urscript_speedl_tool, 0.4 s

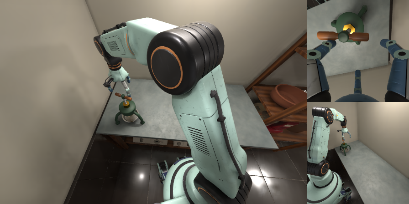R -179 449 412, -1 100 0, -63 0 78, 118, tips 0 -66 147, 59 34 146, -59 34 147. Base. Camera 700, 0 82 57, 100 0 0

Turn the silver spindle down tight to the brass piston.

speedl(in_tool([0.103, 0.012, 0.002, 0.00, 0.00, 0.41]), a=5)
rq_move(40)
set_thumb([0.000, -0.003, 0.001])
set_index([0.000, 0.000, 0.000])
set_middle([0.000, 0.000, 0.000])
set_base([0.000, 0.000, 0.000])
